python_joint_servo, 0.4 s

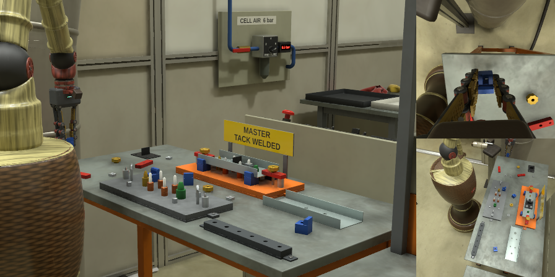R joints -61 25 33 85 0 37 -45, 317 525 75, 0 0 -100, 96 28 0, 28. Torso joints 288. Base. Camera -264 -1592 530, 45 87 -20, 89 -46 0
arm.servo_j([-1.073, 0.439, 0.574, 1.476, -0.007, 0.647, -0.780])
arm.gripper.move(0.028)
torso.move(0.288)
base.move(0.000, 0.000, 0.000)

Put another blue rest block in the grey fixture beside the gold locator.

arm.servo_j([-1.025, 0.353, 0.606, 1.570, -0.005, 0.606, -0.768])
arm.gripper.move(0.020)
